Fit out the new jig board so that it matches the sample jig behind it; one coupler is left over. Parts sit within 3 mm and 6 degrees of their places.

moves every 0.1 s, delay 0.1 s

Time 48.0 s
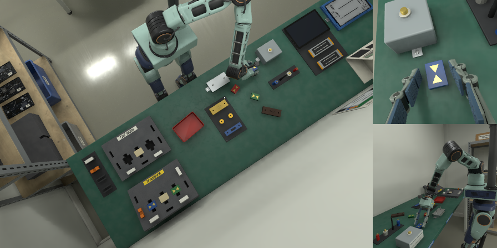C584 R599816376556574536554500416056e553700411

hold
hold
hold
hold
hold
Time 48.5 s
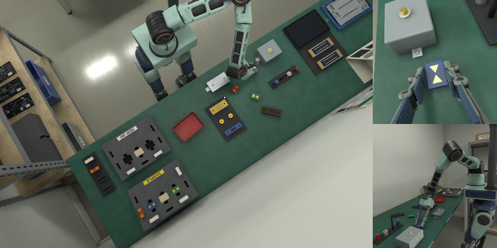C584 R599816376557574536554500416035e553700411

hold
hold
R500492500
R500482500e494488505
R500469500e489477508
R500459500e485468506
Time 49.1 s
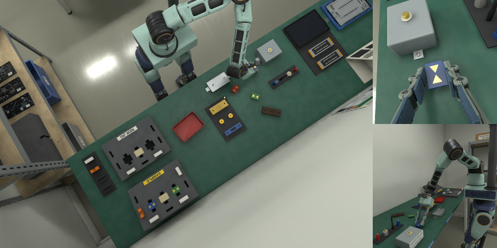C584 R599812376557574536554500416035e551697412

R499452497500501500500e481462504
R497452492500503500500e479463501
R491460479501507500500e483470495
R486472465501511500500e490479488
R483485456501514499500e498489483
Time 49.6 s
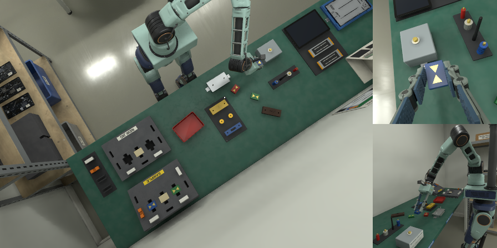C584 R597788371558575532549499413035e541679414

R481495452500515500500e504497481
R479500450500516500500e507501480
R479501450500517500500e507502479
R479500450499517500500e506503479
R478500450499517500500e505503479
